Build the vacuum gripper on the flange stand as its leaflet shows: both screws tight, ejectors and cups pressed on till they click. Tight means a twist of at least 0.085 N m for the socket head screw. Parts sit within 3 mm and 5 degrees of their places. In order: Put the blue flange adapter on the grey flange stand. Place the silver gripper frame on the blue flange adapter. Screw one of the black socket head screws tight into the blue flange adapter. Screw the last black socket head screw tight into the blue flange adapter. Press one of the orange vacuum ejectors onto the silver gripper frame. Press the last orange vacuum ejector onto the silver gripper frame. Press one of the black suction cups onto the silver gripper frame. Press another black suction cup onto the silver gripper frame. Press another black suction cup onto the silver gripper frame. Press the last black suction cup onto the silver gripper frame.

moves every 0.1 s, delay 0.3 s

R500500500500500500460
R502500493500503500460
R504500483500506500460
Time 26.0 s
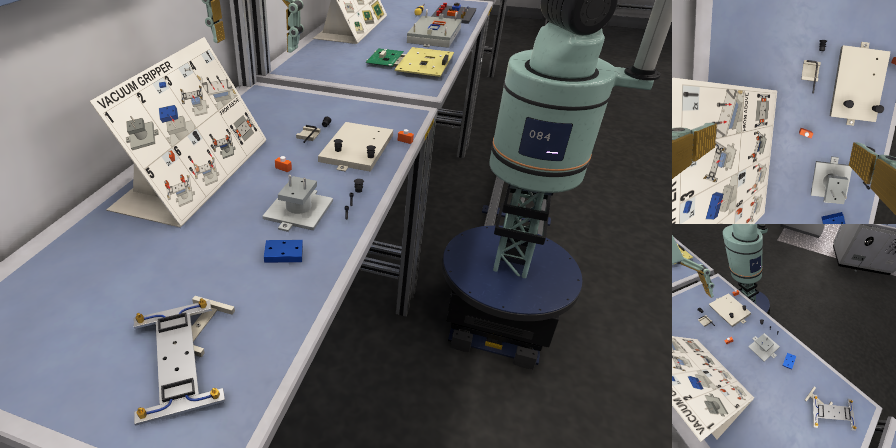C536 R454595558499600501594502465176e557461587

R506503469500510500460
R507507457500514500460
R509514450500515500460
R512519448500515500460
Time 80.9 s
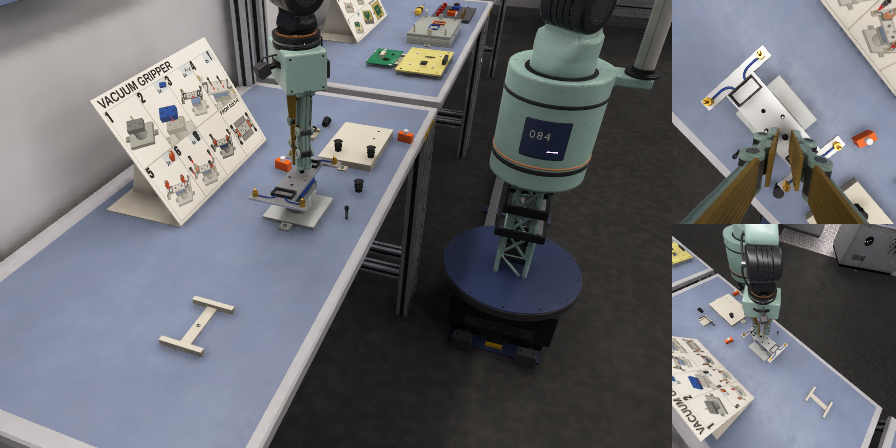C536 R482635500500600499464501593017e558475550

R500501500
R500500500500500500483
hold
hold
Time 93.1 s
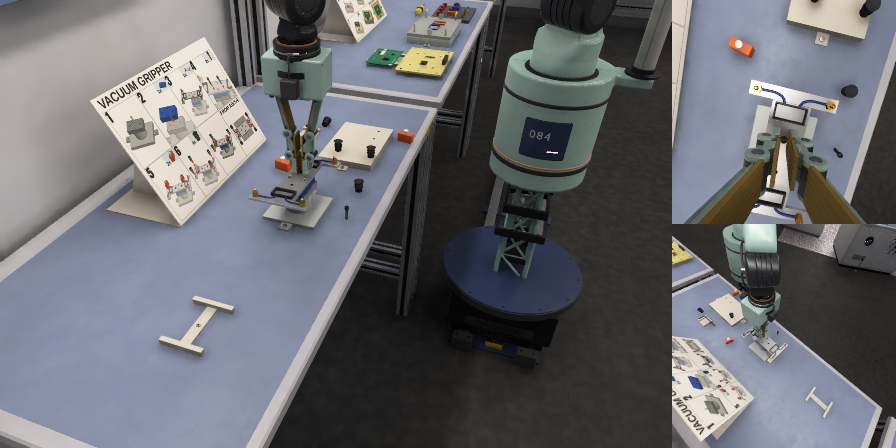C536 R482639501499600502594502467008e557477549

R499499497499541500500
R499499497499540500500
R499499498499540501500
R500499498499540501500
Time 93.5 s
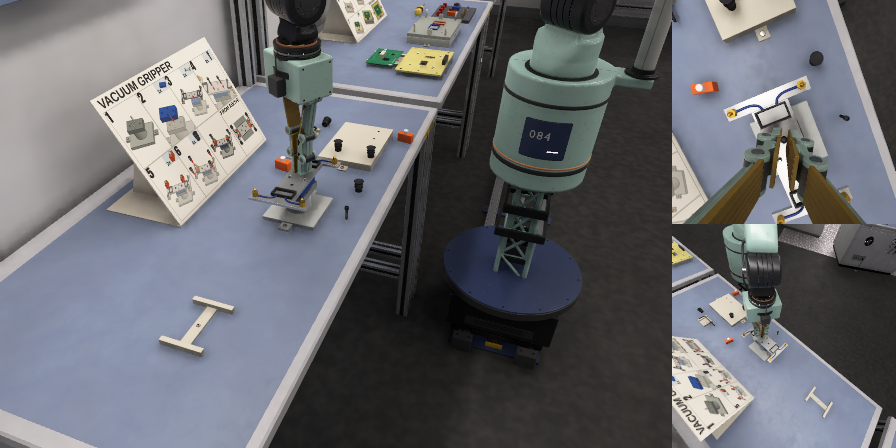C536 R482639501499600503558503418009e557477549

R500500498499541500500
R500500498499541500500
R500500498499541500500
R500500498499541500500
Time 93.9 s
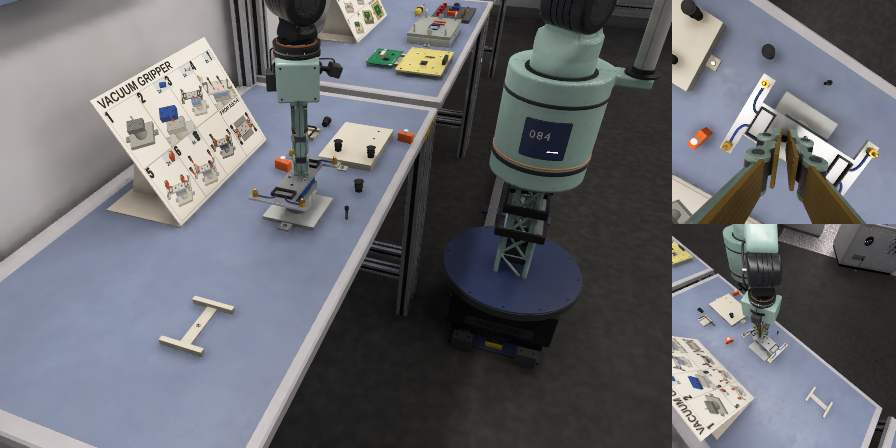C536 R482639501500600502500502400008e557477549

R500500498499541500500
R500500497499541500500
R499500498499541501500
R499500498499541501500
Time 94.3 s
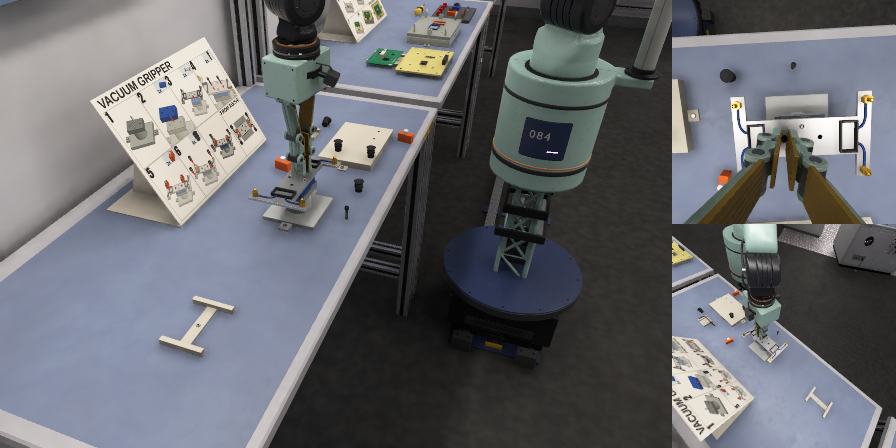C536 R482639501502600502442502418008e556477549

R499500499499541500500
R499500499499540500500
R499500500500540500500
R500500500500541501500
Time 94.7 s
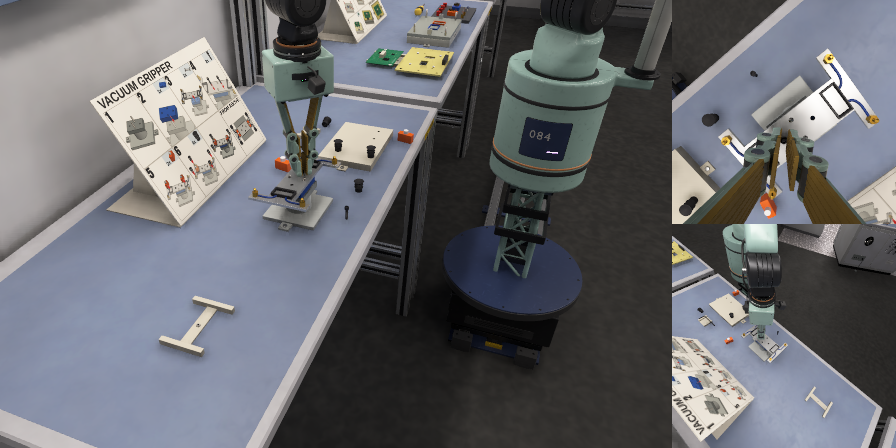C536 R482639501501600500405501468008e557477549

R500500500500541501500
R500500500500540500500
R500500500500532499500
R500500500500516499500
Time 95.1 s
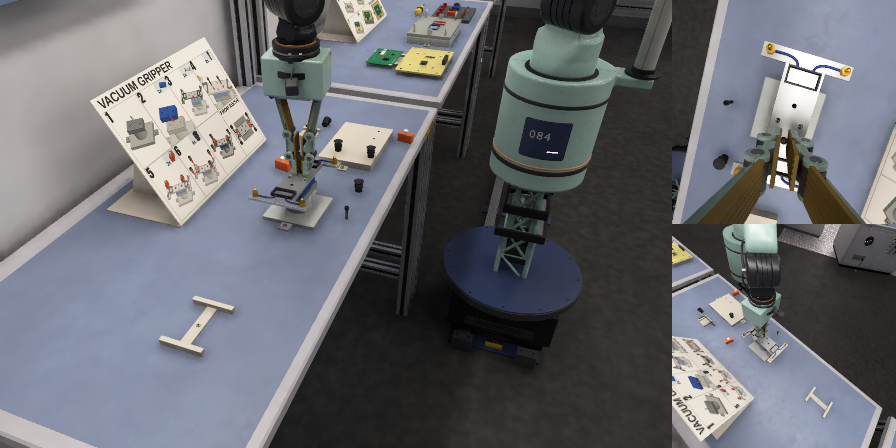C536 R482639500501600499404501529009e556477549

R500500500500504501500
hold
hold
R500500499500499499515
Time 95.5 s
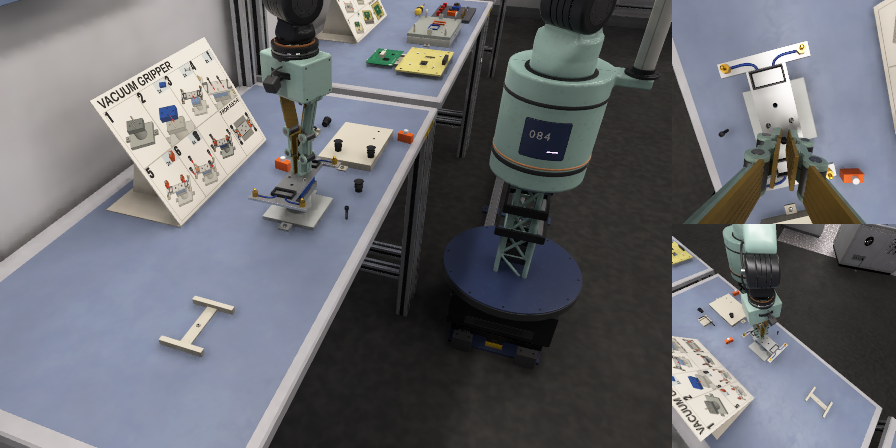C536 R482639500501600499426502568008e556478549

R500500499500500500507
R500500500
hold
hold
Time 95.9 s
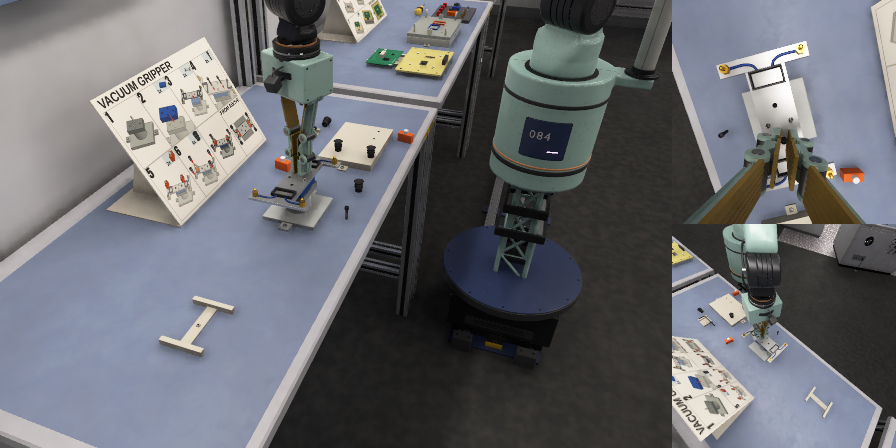C536 R482639500500600499426501568009e556477549

hold
R500499500500492500500
R500497500500476500500
R500496500500464500500
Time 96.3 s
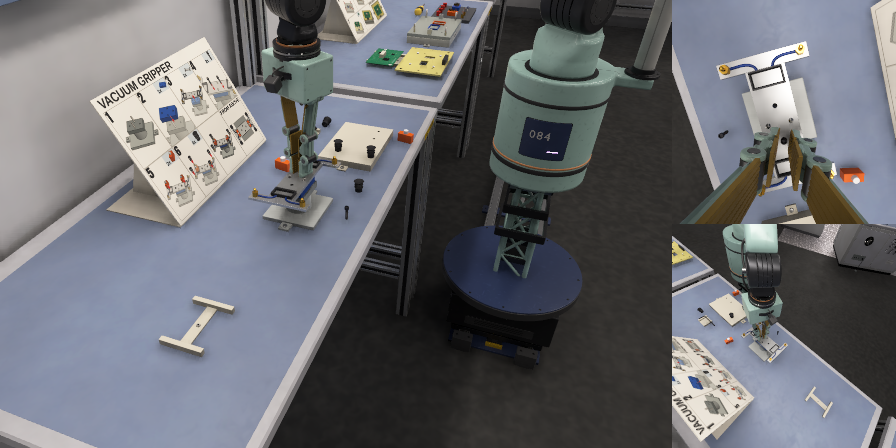C536 R482639500500600499427501568015e557477549

R500497500500460500500
R500499500500460499500
R500500500500460499500
R500500500500460500500
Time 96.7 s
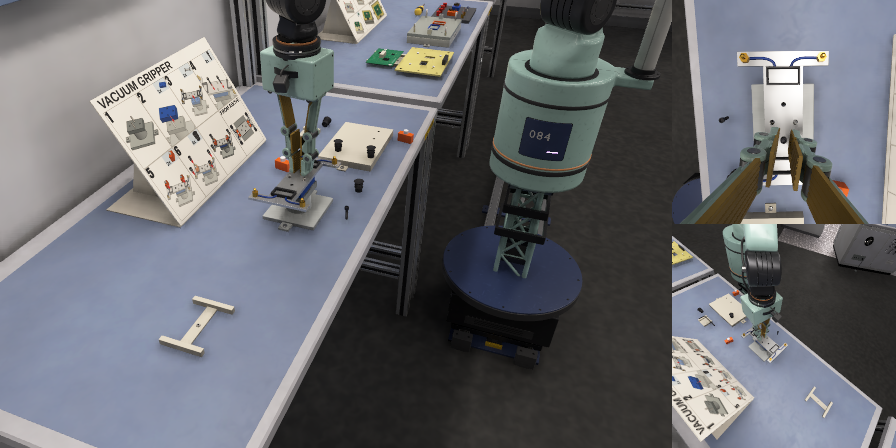C536 R482638500500600499409501541015e557476549

R501500500500460500500
R501500500500460500500
R500500500500461500500
R500500500500461500500
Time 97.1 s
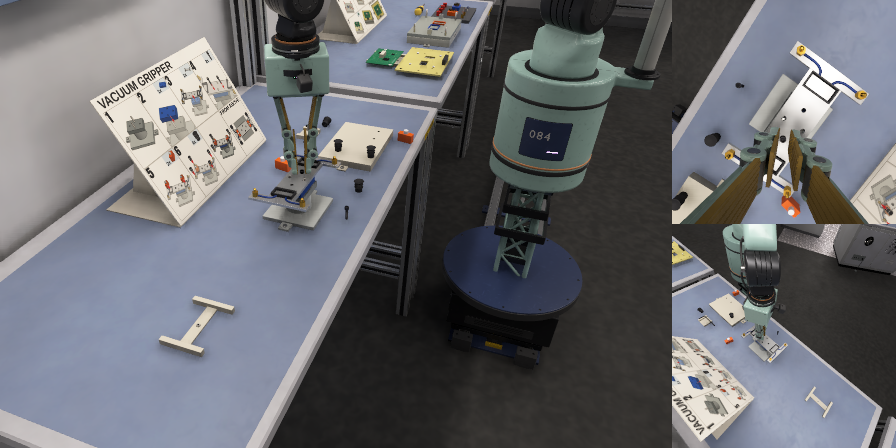C536 R482637501502600499402501480015e557477550

R500500500500460500500
R500501500500460500500
R500500500500460500500
R500500500500461500500
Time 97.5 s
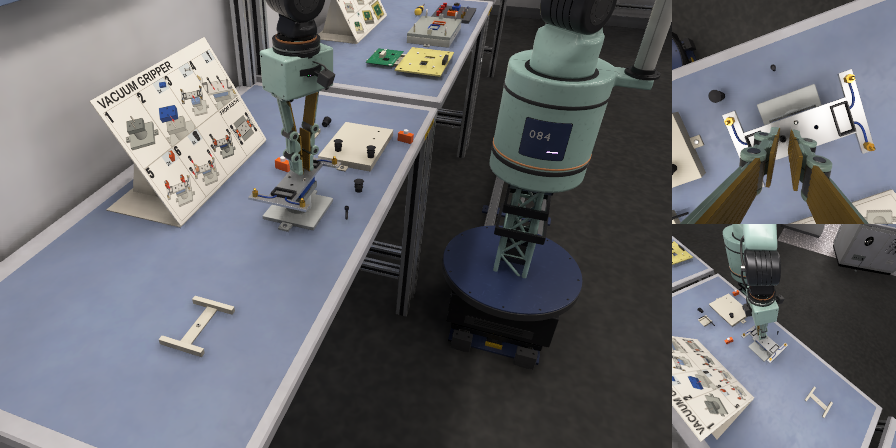C536 R482637501502600500432501427015e557476550

R500500500500461500500
R500500500500460501500
R500500500500460501500
R500499500501460500500
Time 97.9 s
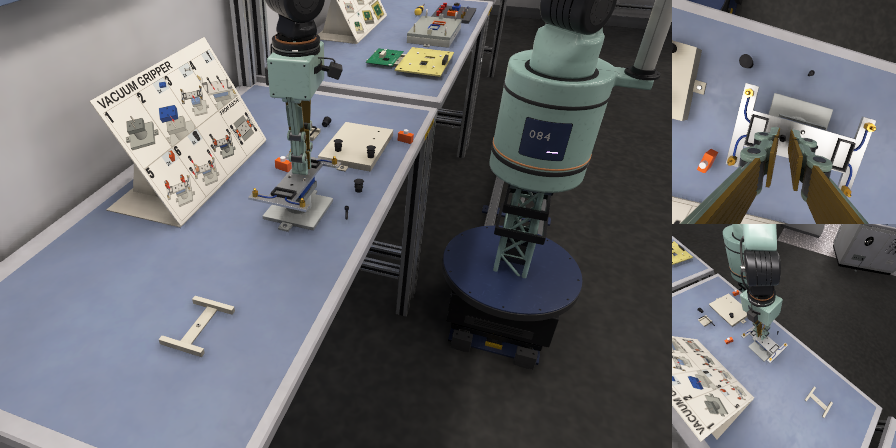C536 R482638501501600501486501401015e557476550

R500499500501460500500
R500500500500460500500
R500500500500461500500
R499500500500461500500
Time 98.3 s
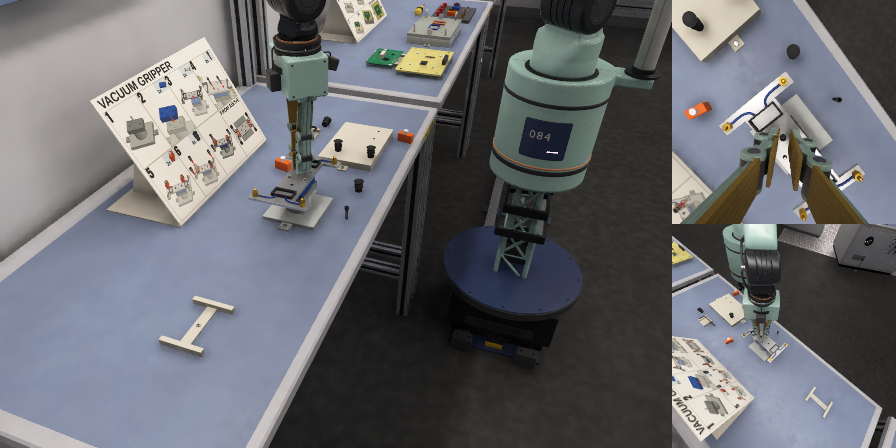C536 R482637501499600502547502412015e557476550

R500500500500460500500
R500500501500460500500
R500500501500460500500
R501500500500461500500
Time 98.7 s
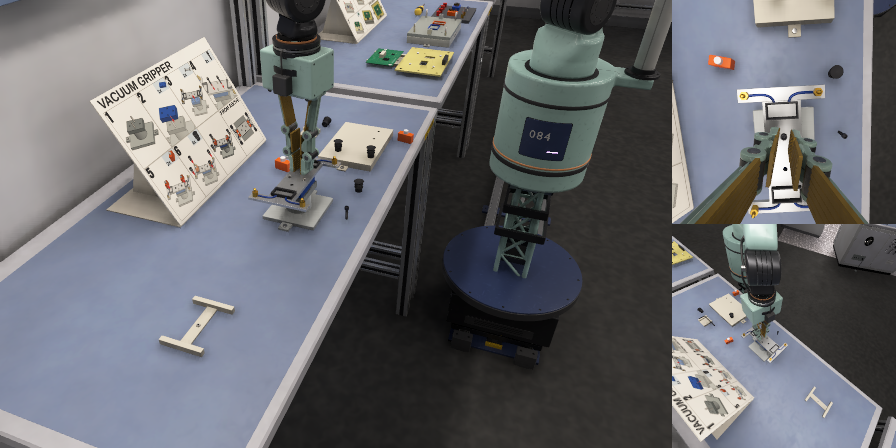C536 R482637500499600501589502455015e557476550

R500500500500461500500
R500500500501460500500
R500500500501460500500
R500500499500460500500
